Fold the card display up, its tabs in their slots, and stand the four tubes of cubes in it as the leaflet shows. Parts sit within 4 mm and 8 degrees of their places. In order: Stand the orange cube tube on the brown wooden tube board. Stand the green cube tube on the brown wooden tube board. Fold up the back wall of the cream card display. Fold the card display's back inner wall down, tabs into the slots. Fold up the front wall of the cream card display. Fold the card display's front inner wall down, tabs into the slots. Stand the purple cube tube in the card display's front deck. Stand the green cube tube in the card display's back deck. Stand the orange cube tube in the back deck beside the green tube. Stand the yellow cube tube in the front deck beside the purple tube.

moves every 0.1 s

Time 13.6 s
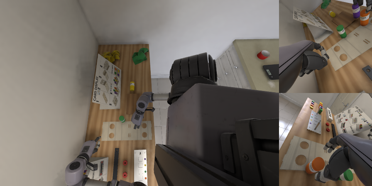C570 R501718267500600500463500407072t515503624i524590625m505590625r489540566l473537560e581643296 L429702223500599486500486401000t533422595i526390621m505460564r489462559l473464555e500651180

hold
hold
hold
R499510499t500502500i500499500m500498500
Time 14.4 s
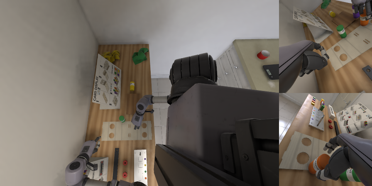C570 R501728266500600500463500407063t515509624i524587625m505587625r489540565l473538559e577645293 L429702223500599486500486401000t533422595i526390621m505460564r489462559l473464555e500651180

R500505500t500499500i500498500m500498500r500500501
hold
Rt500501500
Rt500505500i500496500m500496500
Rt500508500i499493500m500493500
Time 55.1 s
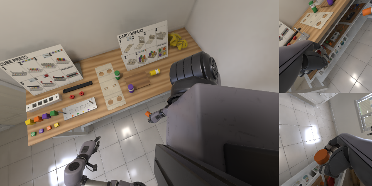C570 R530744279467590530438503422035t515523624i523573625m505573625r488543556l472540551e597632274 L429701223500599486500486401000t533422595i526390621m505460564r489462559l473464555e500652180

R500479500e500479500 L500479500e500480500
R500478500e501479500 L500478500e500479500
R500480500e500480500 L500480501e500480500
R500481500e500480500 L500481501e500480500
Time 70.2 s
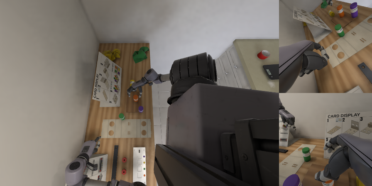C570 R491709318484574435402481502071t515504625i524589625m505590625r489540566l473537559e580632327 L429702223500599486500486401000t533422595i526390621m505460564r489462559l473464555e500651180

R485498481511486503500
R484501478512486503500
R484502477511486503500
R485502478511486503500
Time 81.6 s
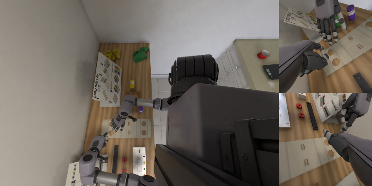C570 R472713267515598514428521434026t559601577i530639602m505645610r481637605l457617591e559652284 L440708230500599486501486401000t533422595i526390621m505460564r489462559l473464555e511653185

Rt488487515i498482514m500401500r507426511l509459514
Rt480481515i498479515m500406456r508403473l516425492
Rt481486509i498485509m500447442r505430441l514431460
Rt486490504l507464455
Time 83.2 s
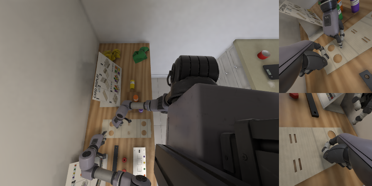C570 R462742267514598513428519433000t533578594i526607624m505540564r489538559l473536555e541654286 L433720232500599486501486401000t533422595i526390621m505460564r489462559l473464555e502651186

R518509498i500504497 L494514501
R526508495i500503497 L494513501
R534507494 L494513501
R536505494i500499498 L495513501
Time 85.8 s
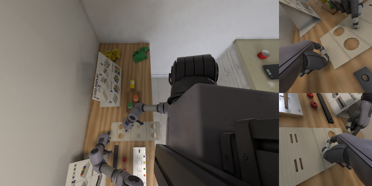C570 R483743261512599510428516432000t533578594i526609622m505540564r489538559l473536555e561651282 L436743232500599486503486401000t533422595i526390621m505460564r489462559l473464555e493648187

L504502500
Ri499495502 L506499501i500499500
L507496501
L507493501
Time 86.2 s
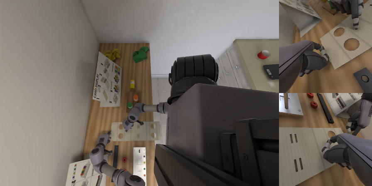C570 R483743261512599510428516432000t533578594i526609622m505540564r489538559l473536555e561651282 L437742232499599486504486401000t533422595i526391622m505460564r489462559l473464555e496649187

L508490500
Ri500496501 L510486500
L511483501i500498499
Ri500497501 L514480501
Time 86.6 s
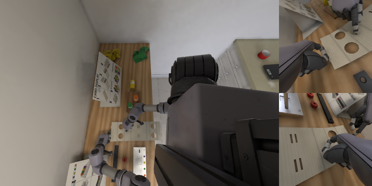C570 R483743261512599510428516432000t533578594i526609622m505540564r489538559l473536555e561651282 L438735232499599486504486401000t533422595i526391622m505460564r489462559l473464555e503651186

L517477500
L522477500i500497499
Ri500497501 L524479499
L527483499i500497499
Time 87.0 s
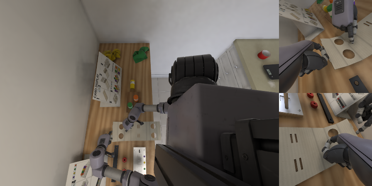C570 R483743261512599510428516432000t533578594i526609622m505540564r489538559l473536555e561651282 L444724232499599487504487401000t533422595i526390621m505460564r489462559l473464555e514653186

L529487500
Ri500498501 L531491501
L525497501
L493500502i500501500
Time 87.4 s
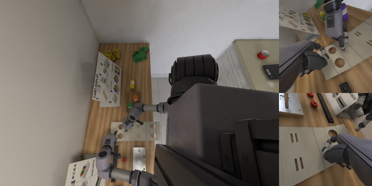C570 R483743262512599510428516432000t533578594i527611621m505540564r489538559l473536555e560651282 L456720232500599487503487401000t533422595i527388621m505460564r489462559l473464555e525654187

L463506501499501499500
L452515499500500496500i500502500
L458524498500500494500
L474531499500500494500
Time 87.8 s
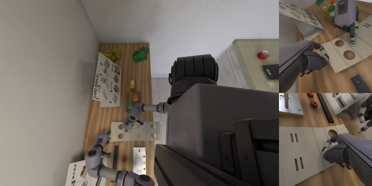C570 R483743261512599510428516432000t533578594i526610621m505540564r489538559l473536555e561651282 L439726232505599486501486401000t533422595i526390621m505460564r489462559l473464555e503651186

L488534501500500494500
L495532500500500495500
Ri500496502 L497517499
L500505499
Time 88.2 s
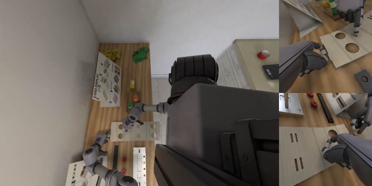C570 R483743261512599510428516432000t533578594i526610621m505540564r489538559l473536555e561651282 L436738232512598486500486401000t533422595i526390621m505460564r489462559l473464555e487645187

Ri500496501
Ri500496501
R501505500505501499500 L500503500
R499495499504500505500 L502511501
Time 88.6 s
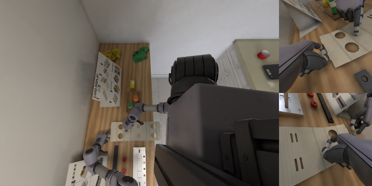C570 R483743261511599511428516433000t533578594i526610621m505540564r489538559l473536555e561651281 L436739232512598486500486401000t533422595i526390621m505460564r489462559l473464555e487645187

R495486497503500510500i500496502 L503516501
R492488497502500514500i500501500 L503510500
R490499498501500516500i500503499 L501503499
R489508500501500516500
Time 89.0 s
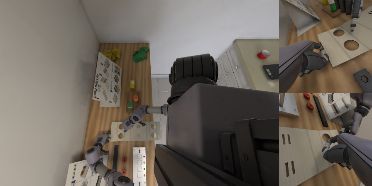C570 R479739260491599512426502433000t533578594i526609622m505540564r489538559l473536555e566649278 L437743232512598486500486401000t533422595i526390621m505460564r489462559l473464555e483643188

R487513501501500513500
R489515501501501509500
R493515501501501505500
R499516503
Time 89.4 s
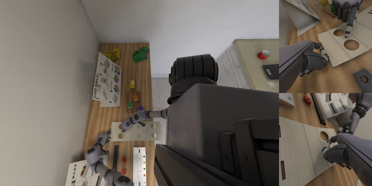C570 R474745261478597513426492433000t533578594i526610621m505540564r489538559l473536555e562650275 L437743232512598486500486401000t533422595i526390621m505460564r489462559l473464555e483643188

R501515504
R502511503
R501509501 Li500499500
R500508500
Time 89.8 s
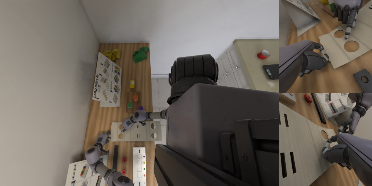C570 R474747262475596511427489433000t533578594i527616619m505540564r489538559l473536555e561651275 L437743232512598486501486401000t533422595i526391621m505460564r489462559l473464555e483643188

Ri499494503
Ri499493503 L501498500i500499500
Ri499492503 L503494500
Ri499489504 L506491500
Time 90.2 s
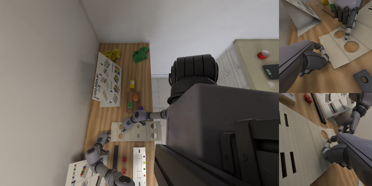C570 R474747262475596510427488433000t533578594i527615619m505540564r489538559l473536555e561651275 L437742232512598486501486401000t533422595i526391622m505460564r489462559l473464555e485644187

Ri499490504 L507488501
Ri499489504 L508487501
Ri499489504 L510487500
Ri499488504 L512489500i500498500
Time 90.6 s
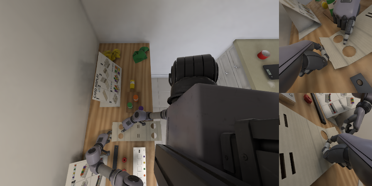C570 R474747262475596510427488433000t533578594i527614620m505540564r489538559l473536555e561651275 L440737233512598486501486401000t533422595i526391622m505460564r489462559l473464555e495649187

Ri499487504 L515495500
L518500500500500500500i500498499
Ri499487504 L520503500500500504500i500497499
L520504501500501507500i500497499
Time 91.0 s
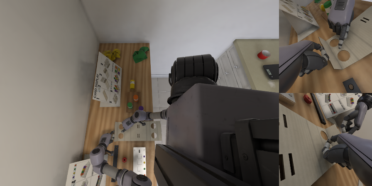C570 R474747261475596510427488433000t533578594i527613620m505540564r489538559l473536555e561651275 L446736233509599486502486401000t533422595i527389621m505460564r489462559l473464555e505652187

L519504501500501508500
Ri499487505 L516504500500501506500
L515506500499501503500
Ri499486505 L514508500i500501500
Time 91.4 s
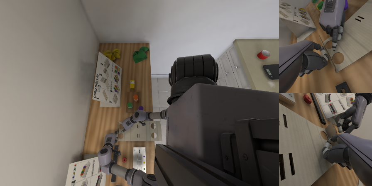C570 R474747261475596510427488433000t533578594i527613620m505540564r489538559l473536555e560651275 L453737233501599487503487401000t533422595i527387621m505460564r489462559l473464555e516653187

Ri498484505 L512509500
L508508500i500501499
Ri498483505 L505505500
Li500503500
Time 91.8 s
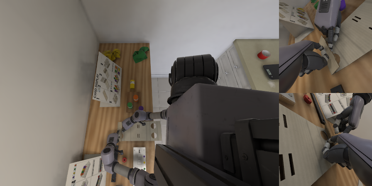C570 R473747261474596510427488433000t533578594i527612620m505540564r489538559l473536555e561651275 L456739233500599487503487401000t533422595i527387620m505460564r489462559l473464555e518654187

Ri498483505 L503503499499501500500
Ri498482505
R503507502 Li500501501
R506500500i498481505 L503504498i500502501
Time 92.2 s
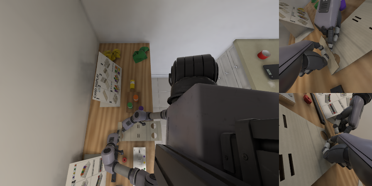C570 R473747261475596510427488433000t533578594i527612621m505540564r489538559l473536555e561651274 L456739233500599487504487401000t533422595i527387619m505460564r489462559l473464555e519654187

R512492500503500495500 L504504498
R523484500502500492500 L504504498i500504502
R531480501502500489500i500498501 L503505498i500505502
R541486501501500487500i501511497 L502507497i499505502
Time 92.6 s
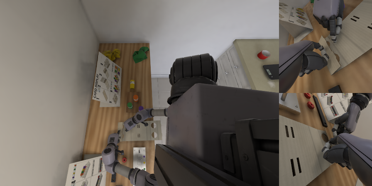C570 R482740261484598513426497432000t533578594i525594625m505540564r489538559l473536555e571648277 L457740233500599487503487401000t533422595i527387620m505460564r489462559l473464555e519654187

R547495502501500487500i501515496 L502510497i499506503
R552499501500500488500i501511497 L502512497i499506503
R552500501500500488500i501506498 L501511498i499507503
R551499502500500488500 L500509498
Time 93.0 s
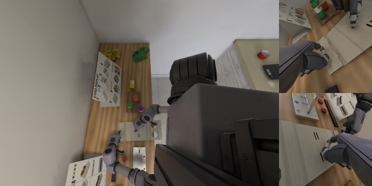C570 R504739262502599514427511433000t533578594i526609622m505540564r489538559l473536555e583642279 L458743233501599488502488401000t533422595i527389621m505460564r489462559l473464555e518654186

R548501502500500489500
R537507501500500491500 Li499507502
R523512500500500494500 L500504499
R512512502 L498495500i499507502
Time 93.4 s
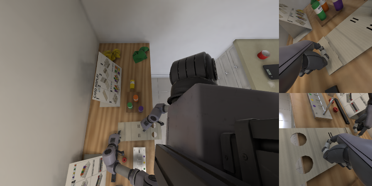C570 R521741262515598514429520433000t533578594i526610621m505540564r489538559l473536555e589638280 L457743233501599489502489401000t533422595i527389621m505460564r489462559l473464555e517654186

R506509503 L492485501i499508503
R503507502 L479479501
R502506501 L470484500i500502501
L473502498i500497499
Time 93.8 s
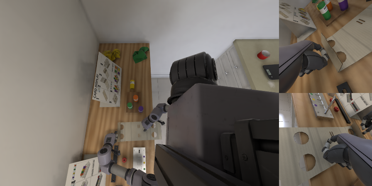C570 R522743263514598512429518432000t533578594i527613620m505540564r489538559l473536555e589638281 L450736233500599486502486401000t533422595i526397624m505460564r489462559l473464555e514653187

Ri500496502 L483515498i501494498
L493512499
Ri499495502 Li500497499
Ri499494503
